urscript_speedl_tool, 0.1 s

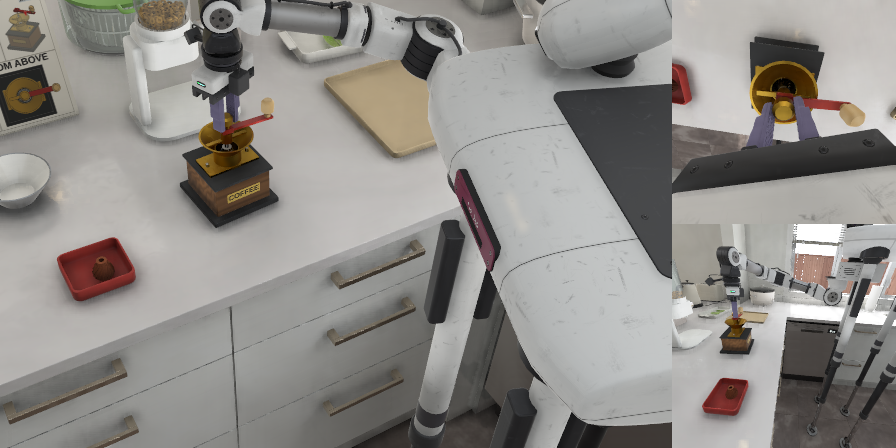R -153 933 1236, 0 100 1, 56 0 83, 27. Camera 1116, 3 69 72, 100 -5 0

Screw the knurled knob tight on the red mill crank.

speedl(in_tool([0.000, 0.001, 0.000, 0.00, -0.01, 2.09]), a=5)
rq_move(216)
